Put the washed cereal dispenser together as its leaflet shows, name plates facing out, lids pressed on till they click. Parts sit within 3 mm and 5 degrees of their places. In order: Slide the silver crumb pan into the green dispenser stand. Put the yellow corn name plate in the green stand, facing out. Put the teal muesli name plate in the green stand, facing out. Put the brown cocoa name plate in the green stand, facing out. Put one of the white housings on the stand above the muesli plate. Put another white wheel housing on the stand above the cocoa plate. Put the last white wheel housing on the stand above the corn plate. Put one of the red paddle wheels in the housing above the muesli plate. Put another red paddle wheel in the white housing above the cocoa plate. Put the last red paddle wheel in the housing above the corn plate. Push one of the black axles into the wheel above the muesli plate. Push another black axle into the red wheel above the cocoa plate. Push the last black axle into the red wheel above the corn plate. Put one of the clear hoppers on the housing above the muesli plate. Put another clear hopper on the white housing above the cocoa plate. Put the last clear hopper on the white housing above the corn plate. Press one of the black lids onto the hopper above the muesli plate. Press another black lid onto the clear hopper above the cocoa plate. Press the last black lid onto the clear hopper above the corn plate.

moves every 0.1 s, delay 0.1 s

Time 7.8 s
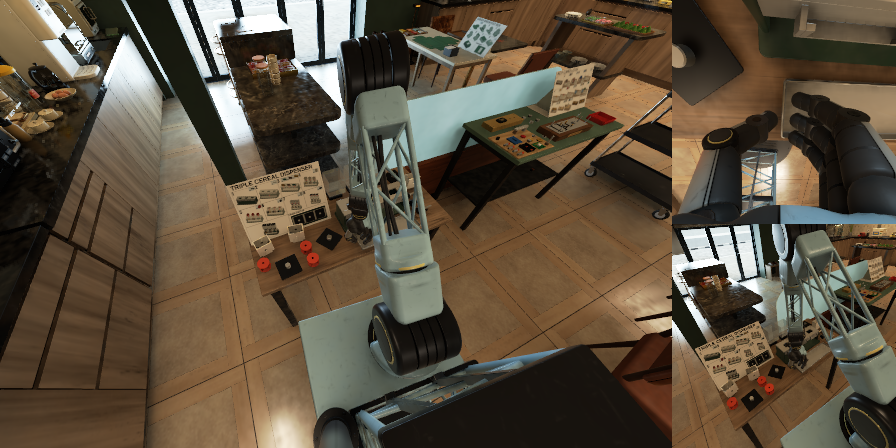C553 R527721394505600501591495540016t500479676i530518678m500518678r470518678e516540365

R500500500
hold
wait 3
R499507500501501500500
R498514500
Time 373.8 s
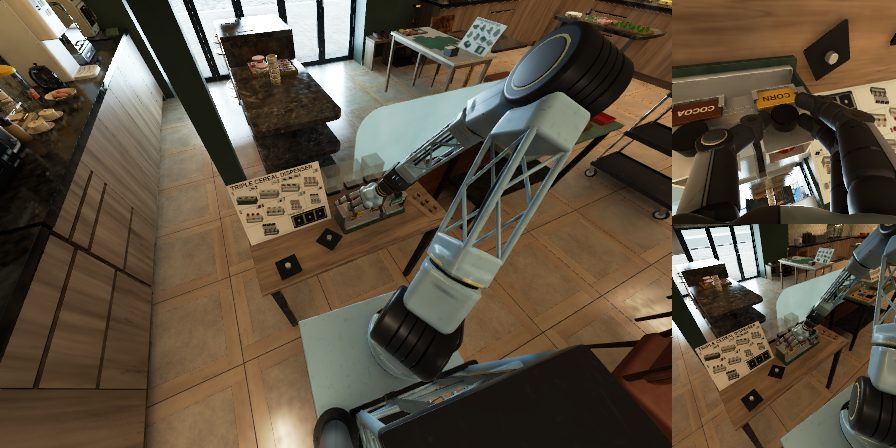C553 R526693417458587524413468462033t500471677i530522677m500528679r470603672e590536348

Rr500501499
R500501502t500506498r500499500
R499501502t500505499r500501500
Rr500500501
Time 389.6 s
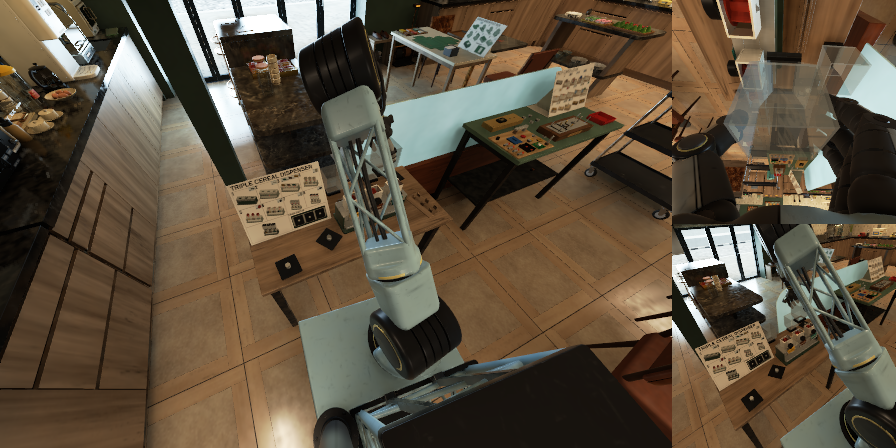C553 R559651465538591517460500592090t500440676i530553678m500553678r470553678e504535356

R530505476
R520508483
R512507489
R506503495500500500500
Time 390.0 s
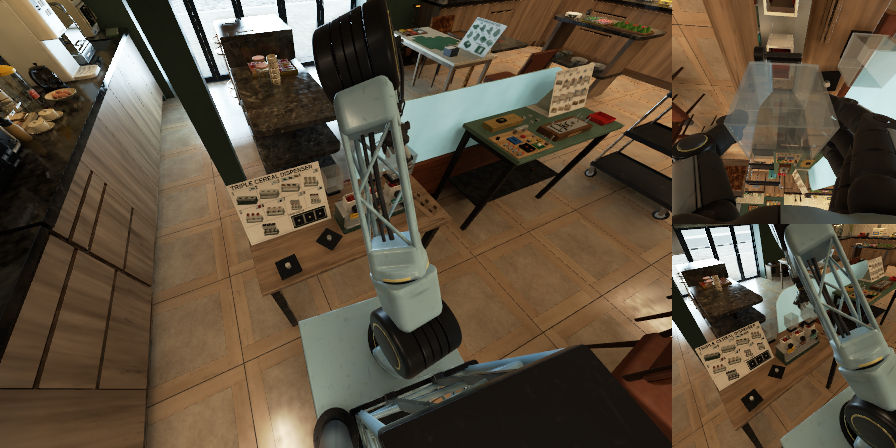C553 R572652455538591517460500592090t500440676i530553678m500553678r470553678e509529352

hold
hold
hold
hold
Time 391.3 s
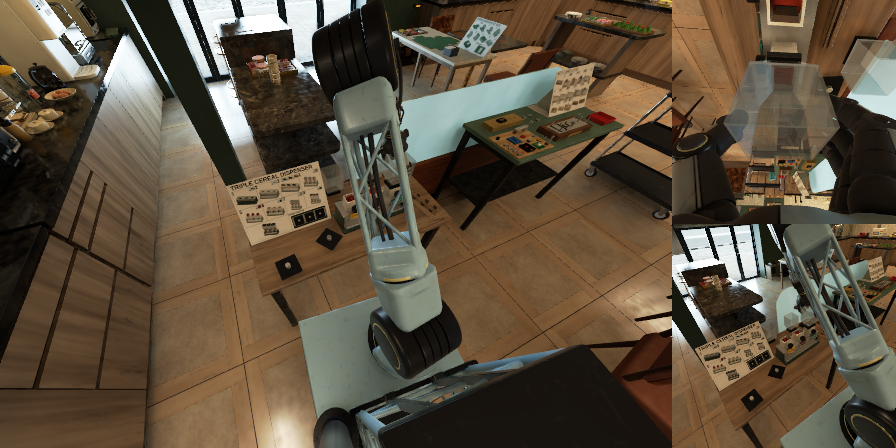C553 R571658453538591517460499592090t500440676i530553678m500553678r470553678e509530353

R501501500
hold
hold
hold
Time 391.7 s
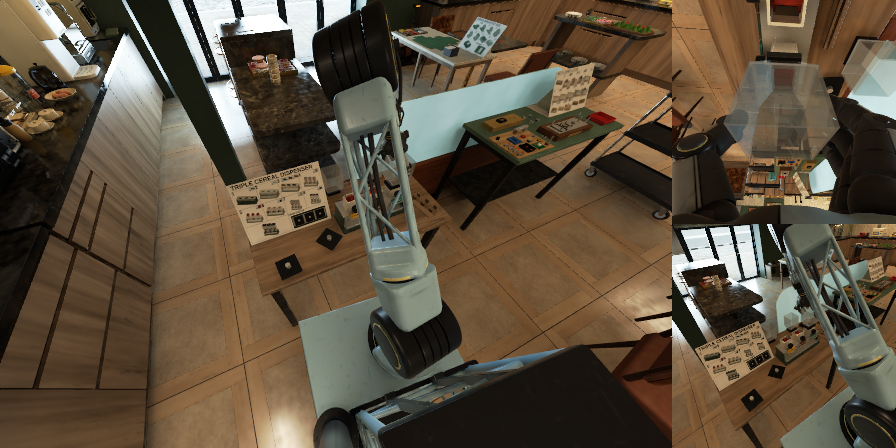C553 R571659453538591517460499592090t500440676i530553678m500553678r470553678e509531353

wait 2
R500502500
R499505500
hold
R500502500t500521499i500488499m500489499r500488499
Rt500507500i500496500m500496500r500496500
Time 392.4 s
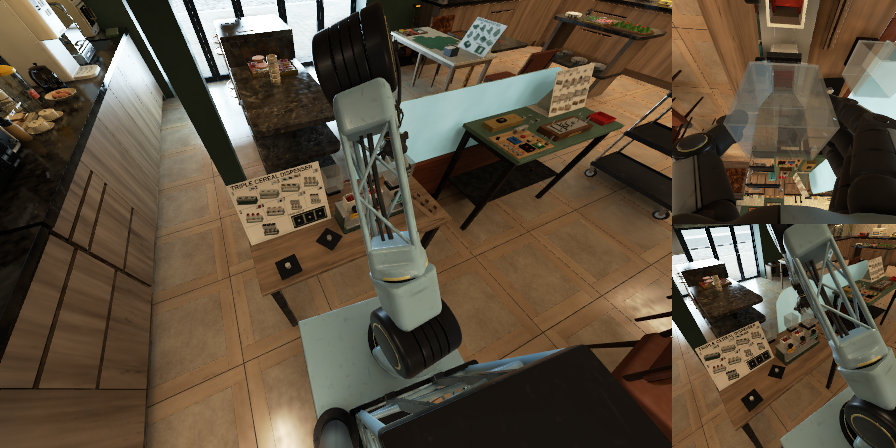C553 R571660453538591517460499592090t500440676i530553678m500553678r470553678e508531354

R500501500t500499500i500501500m500501500r500501500
hold
Ri500501500m500501500r500501500
Rt500500501i500501500m500501500r500501500
Rt500498500i500503500m500503500r500503500
Rt500494500i500509500m500509500r500509500
Rt500491500i500511500m500511500r500511500
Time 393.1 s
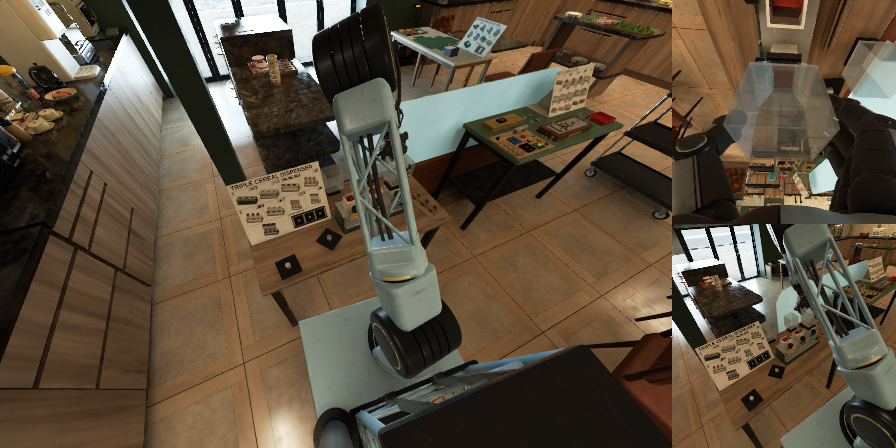C553 R571661453538591517460499592097t500436676i530556678m500556678r470557678e509531354

Ri500511500m500511500r500510500
Rt500496500
Rm500503500
hold
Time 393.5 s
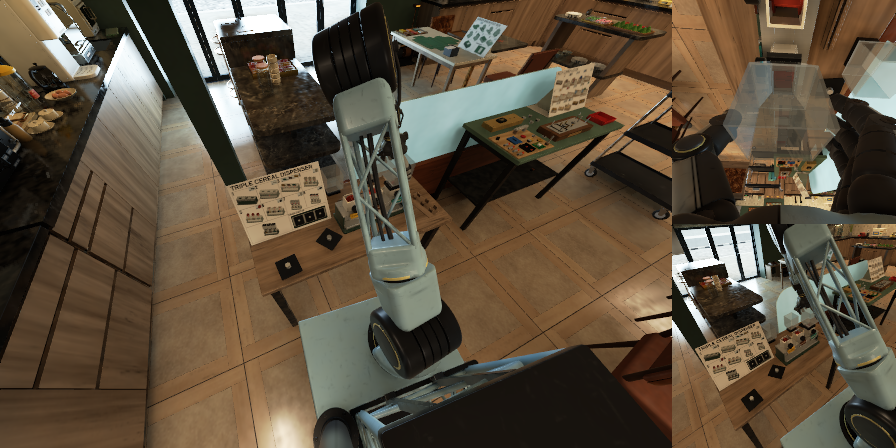C553 R571661453538591517460499592116t500429676i530568679m500568678r470568678e509531354

hold
R500498500
R500491500
R500483500
R500474499
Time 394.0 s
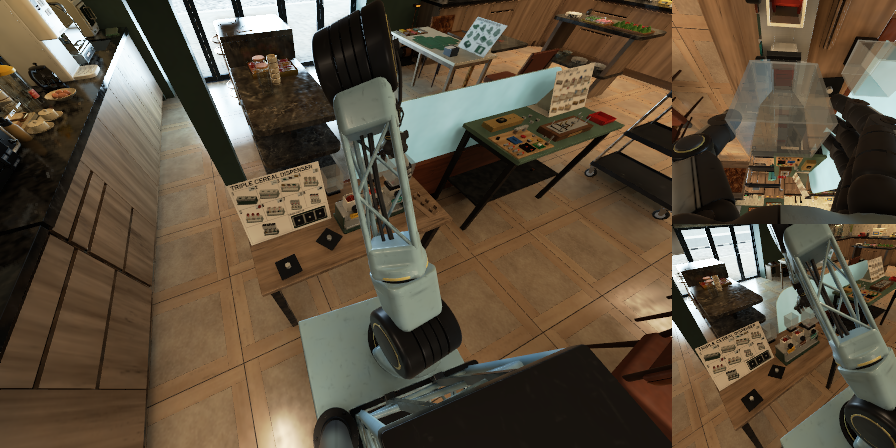C553 R571658453538591517460499592116t500429676i530568678m500568678r470568678e509531353

R500470500
R501471500
R501477500500500500500
R500484500
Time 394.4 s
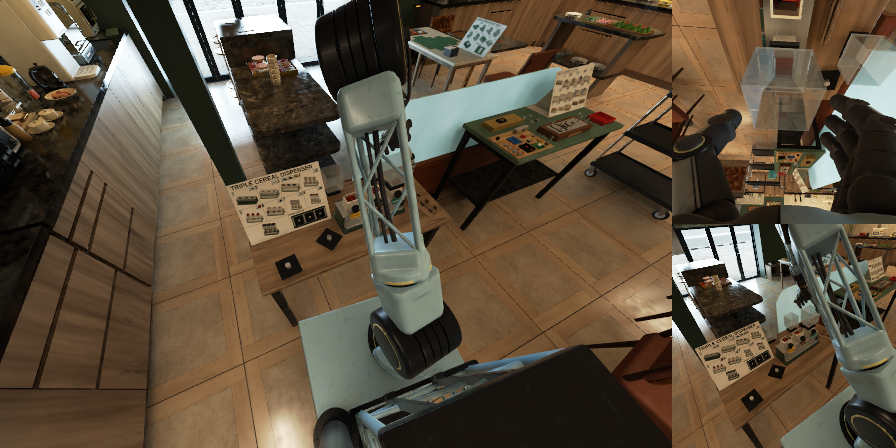C553 R571647453537591518460499592116t500429676i530568678m500568678r470568678e510526348

R500490500
hold
R500499500
R500500500
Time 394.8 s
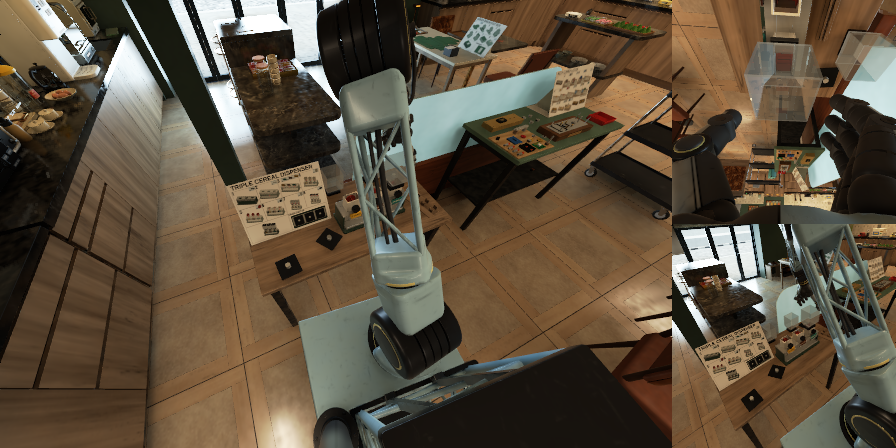C553 R571643453537591518460499592116t500429676i530568678m500568678r470568678e511524346

hold
hold
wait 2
R497494509t500497500i500503500m500503500r500504500
R493489520
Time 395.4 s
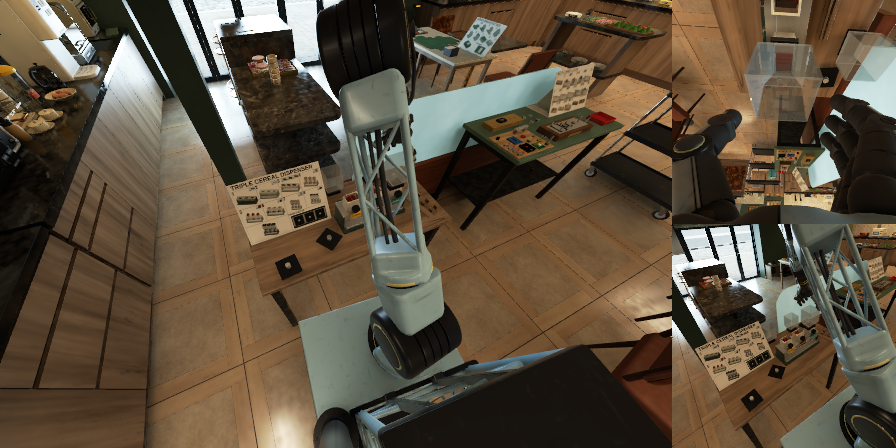C553 R571643453538591518460499592116t500429676i530568678m500568678r470568678e511524346

R488491533e493516518
R485498542
R484502548500500499500
R485503547
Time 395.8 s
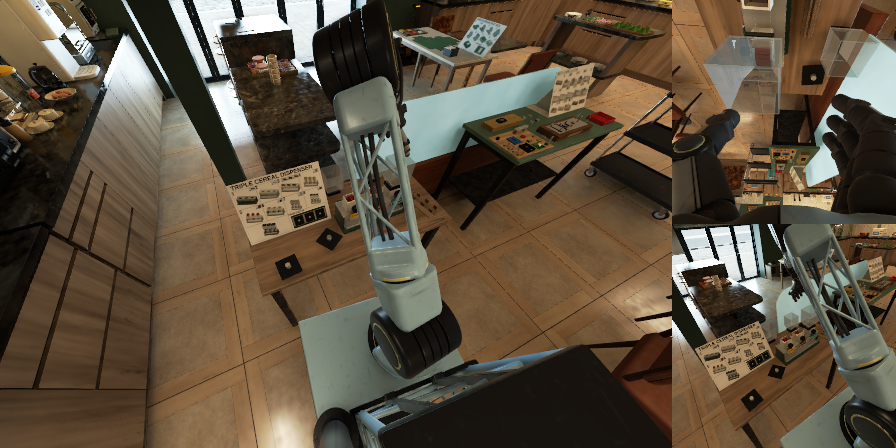C553 R565640468538591517460499592121t500427676i530571679m500571678r470571678e509530353

R486503541
R489504533
R492505522
R495507514
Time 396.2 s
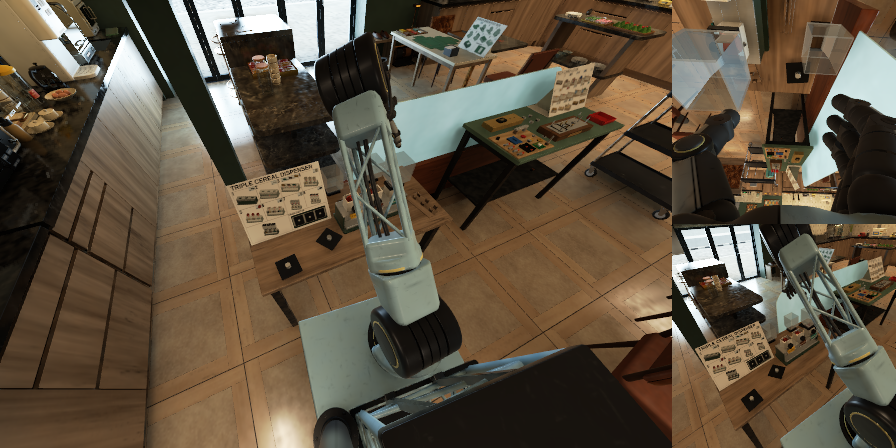C553 R560642484538591517460500592121t500427676i530571679m500571678r470571678e508542365

R496513512
R496520514
R494532518500500500500
R492540521
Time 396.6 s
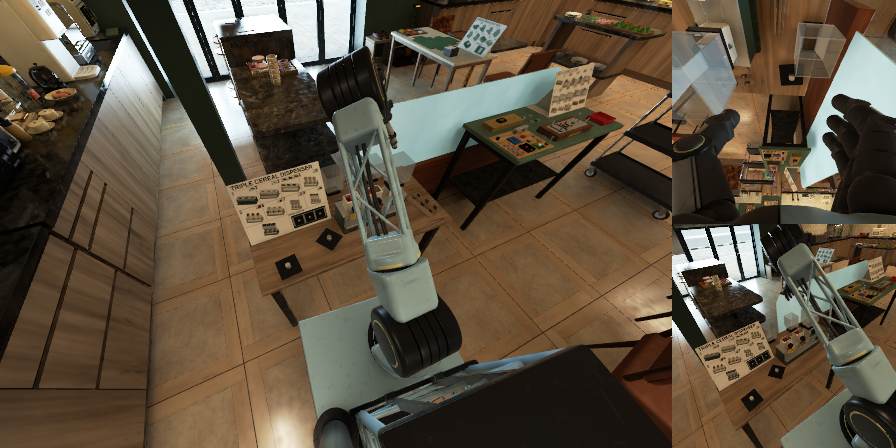C553 R558648490538591517460500592121t500426676i530571679m500571678r470571678e508548370

R492546523
R493547524
R492546523
R492544522501500500500
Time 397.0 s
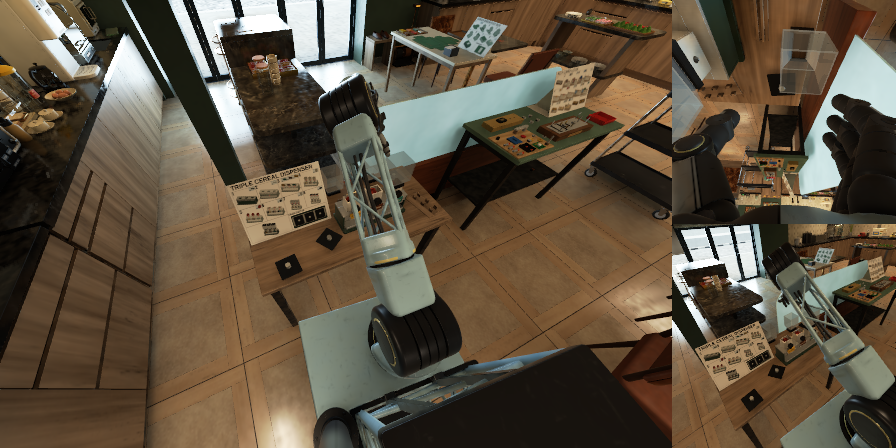C553 R555667500539591516460500592121t500426676i530571679m500571678r470571678e508563380

R493538519
R495530515e498530512
R497519510
R498512506
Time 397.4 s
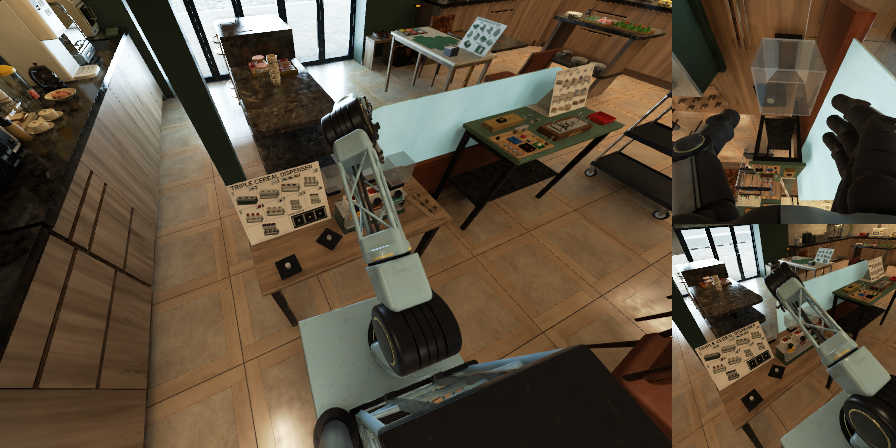C553 R552682507539591516461500592121t500426676i530571679m500571678r470571678e509579388

hold
R500502500
R499500500
hold
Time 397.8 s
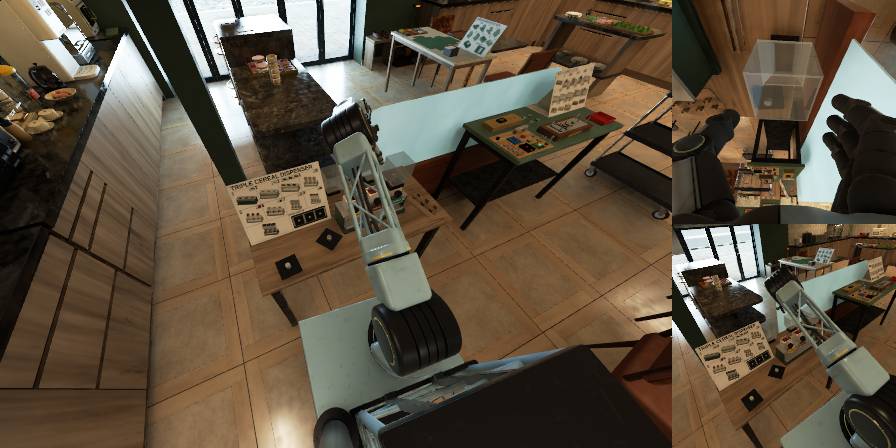C553 R552685508539591517460500592121t500426676i530571679m500571678r470571678e509583389

hold
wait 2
R499508498
R499518497
R499525498
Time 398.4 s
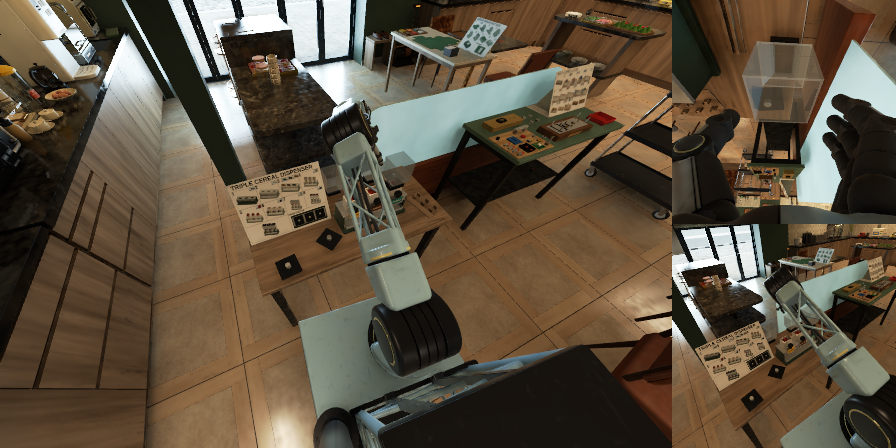C553 R551687508539591517460500592121t500426676i530571679m500571678r470571678e509583389

R499525499
R500524500500500499500
R500522500
R500518499
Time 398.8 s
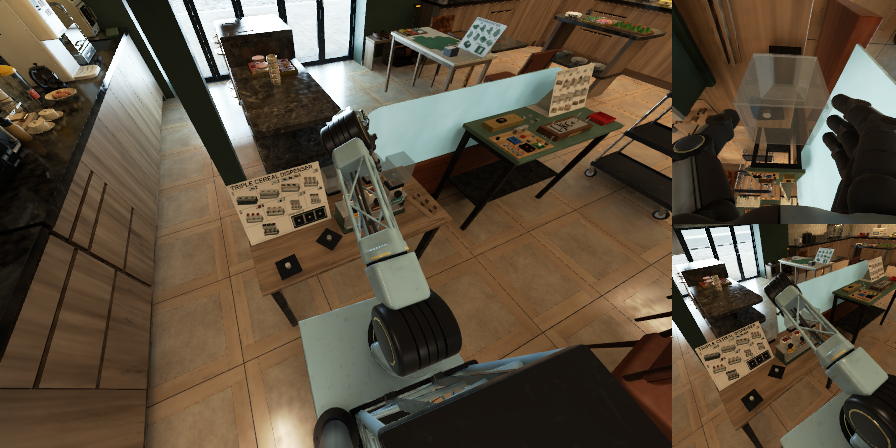C553 R551697507539590517461500592121t500426676i530571679m500571678r470571678e508588391

R500511499
R500505499
R500502500
hold
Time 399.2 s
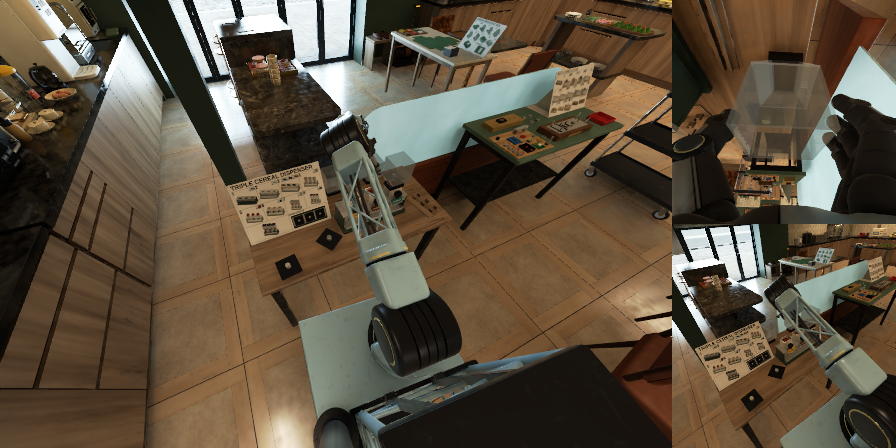C553 R551702507539590517461500592121t500426676i530571679m500571678r470571678e508592392

Rt500504500m500499500r500499500
Rt500507500i500496500m500496500r500496500
hold
Rt500503500m500496500r500496500
Ri500496500m500496500r500496500
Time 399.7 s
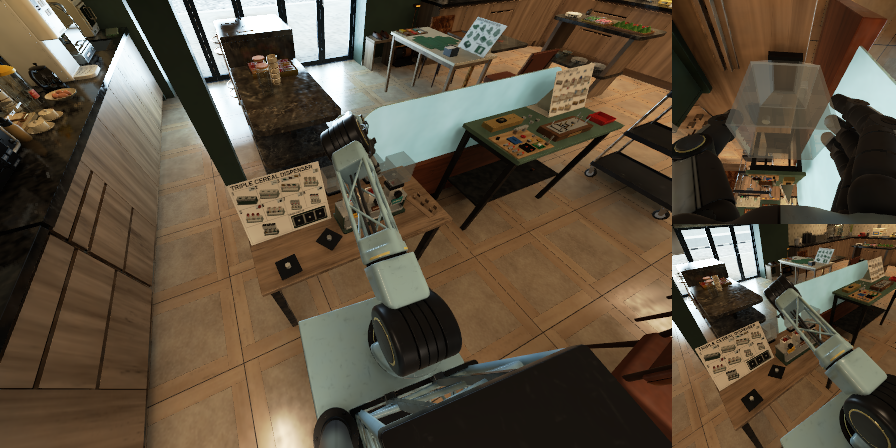C553 R551702507539590517460500592111t500432676i530567678m500567678r470567678e508592392

Rm500496500r500496500
Rt500502500i500496500m500495500r500495500
Rt500503500i500496500m500495500r500495500
Rt500503500i500496500m500495500r500495500
Rt500503500i500496500m500495500r500495500
Rt500503500i500496500m500495500r500495500
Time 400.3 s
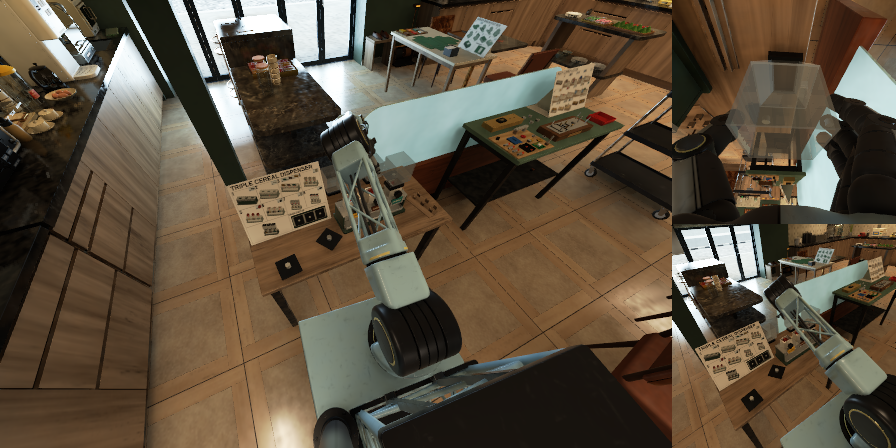C553 R551701507539590517460500592103t500434676i530562678m500561678r470561678e508592392

Rt500504500i500496500m500495500r500495500
Rt500504500i500496500m500495500r500495500
Rt500504500i500496500m500495500r500495500
Rt500504500i500496500m500500499r500495500
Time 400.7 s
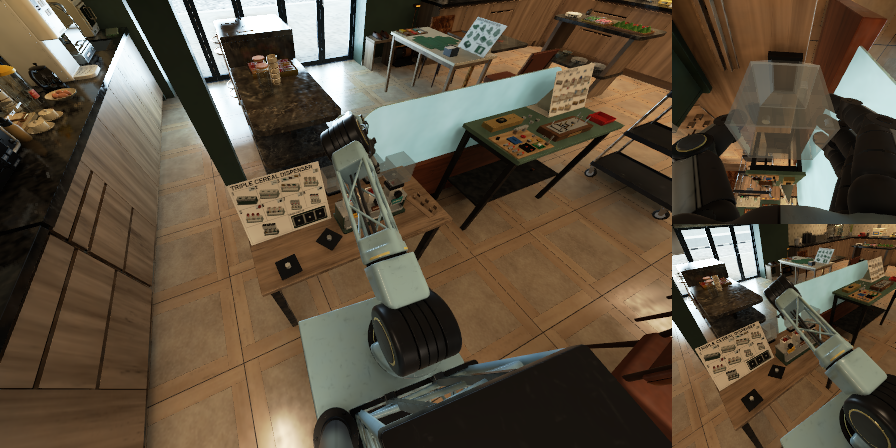C553 R551701507539590517460500592095t500437676i530558678m500556678r470556678e508592392

Rt500499500i500496500m500501500r500501500
Ri500495500r500501500
Rt500506500i500499500m500497500r500498500
Rt500517500i500494500m500491500r500492500
Rt500526498i500490499m500487499r500487499
Rt500528497i500486499m500486499r500485499
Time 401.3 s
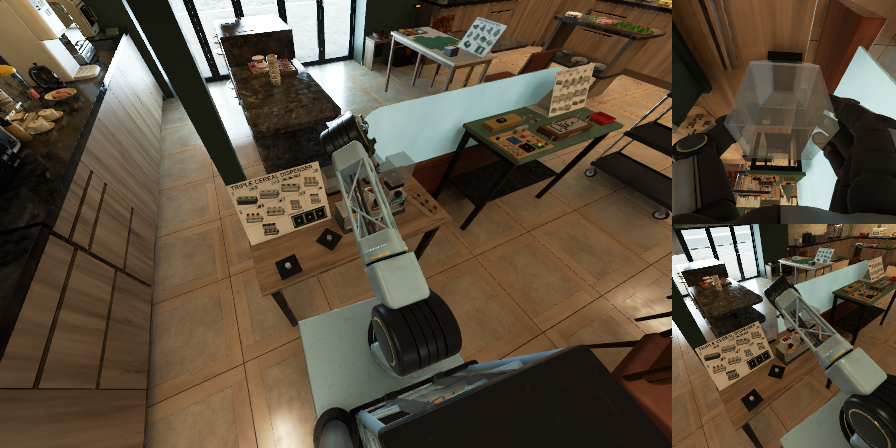C553 R551702507539590517460500592092t500439676i530555678m500555678r470555678e508592392

R500498500i500485499m500484499r500484499
R500492500
R500485500
R500484500
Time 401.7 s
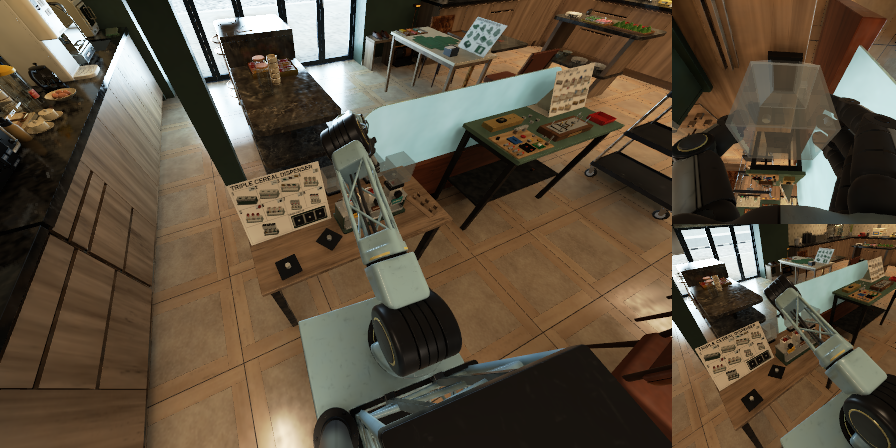C553 R551700507539590517460500592090t500441676i530554678m500554678r470554678e508591391

R500487500
R500493500
hold
hold
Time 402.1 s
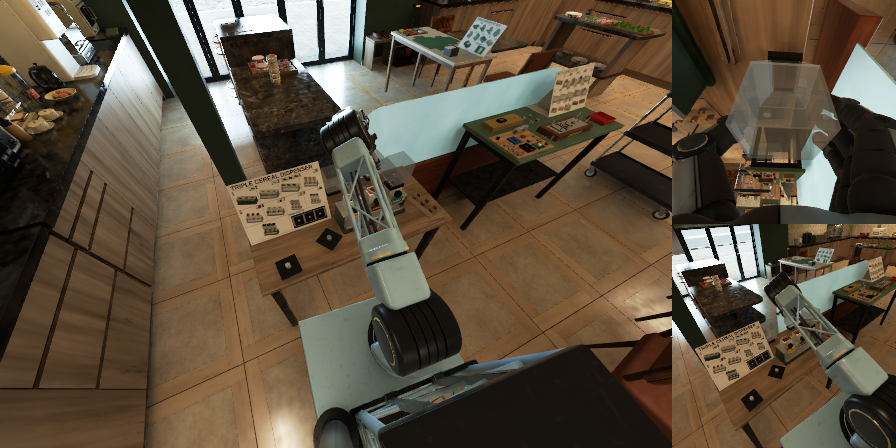C553 R551695507539590517460500592090t500441676i530554678m500554678r470554678e508588391

hold
hold
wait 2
R499488495
R499475489
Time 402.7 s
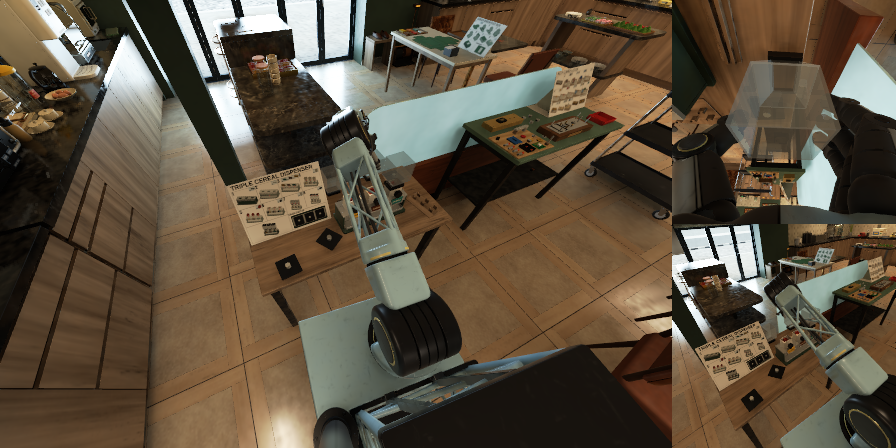C553 R551695507539590517460500592090t500441676i530554678m500554678r470554678e508588390

R498461482
R498454477
R498449476
R498447475
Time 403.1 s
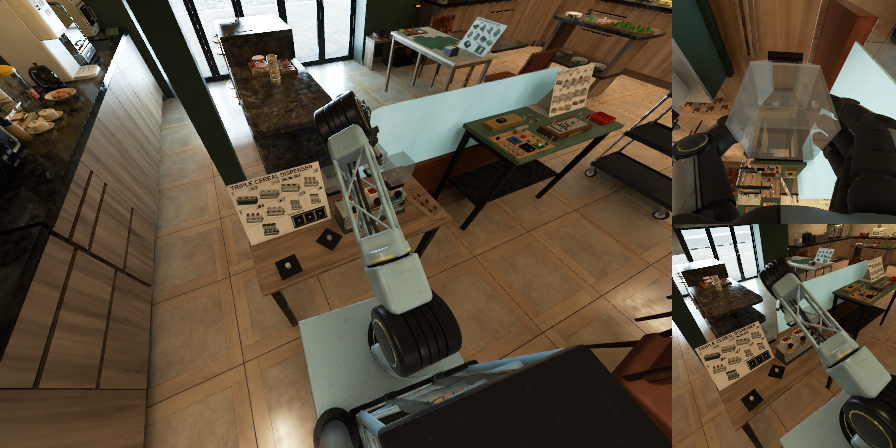C553 R551679499539590518460499592090t500441676i530554678m500554678r470554678e505574384

R499447475499500500500e493459474
R498448476
R498448476
R498447475
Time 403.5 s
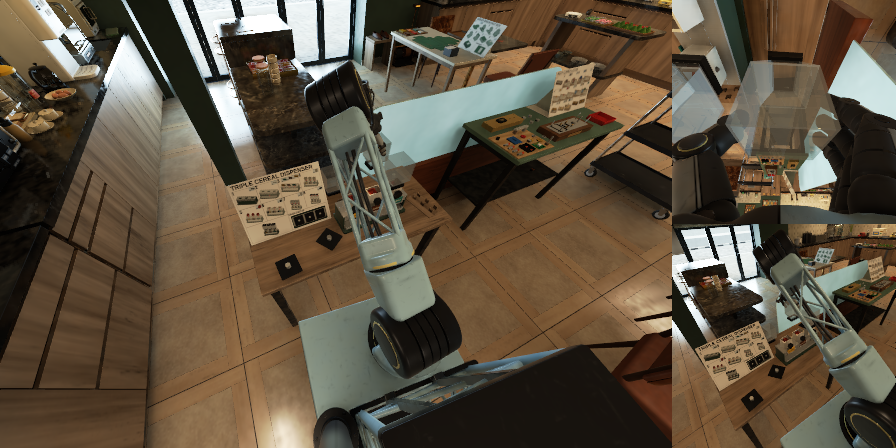C553 R550657489539590518460499592090t500441676i530554678m500554678r470554678e502555373

R499447475
R498447475
R498449476
R499450477
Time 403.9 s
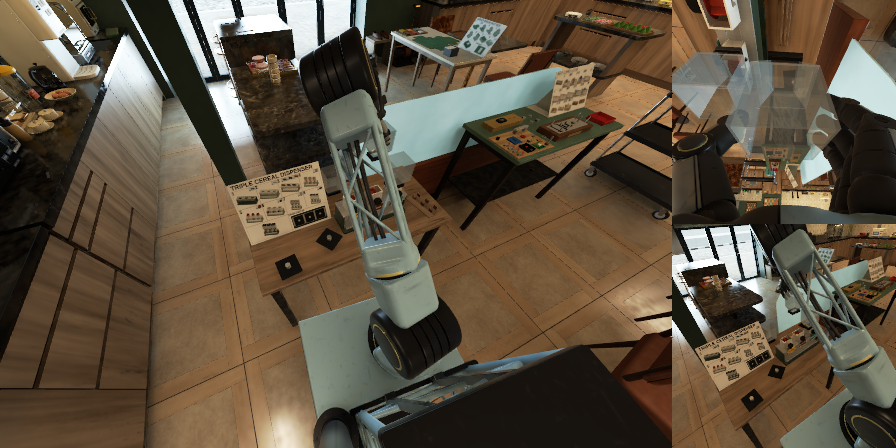C553 R549636478539590518460499592090t500441676i530554678m500554678r470554678e502539360

R499457479
R499466483
R499478486e498489485
R499488487
